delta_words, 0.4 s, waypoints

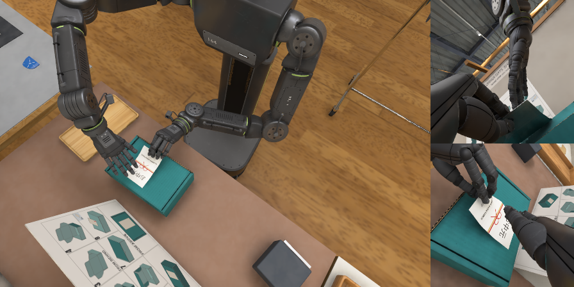R -263 730 305, -20 98 9, 70 20 -69, 25, tips 47 87 62, 22 120 81, 3 128 87, -15 122 82, -34 103 72. L -157 747 306, -52 40 -75, 23 92 33, 0, tips 13 -34 104, 17 -42 105, 4 -43 104, -10 -40 102, -23 -40 92. Base. Camera 861, 5 91 42, 100 -6 0

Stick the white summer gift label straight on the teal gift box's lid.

R left 2 down 28 tipaway 0 close 1t499500501i500500500m500501498r500500500l500499500 L left 2 down 2 near 3 ccw 1t501493497i500506497m500502499r499499500l500500500 B500499500
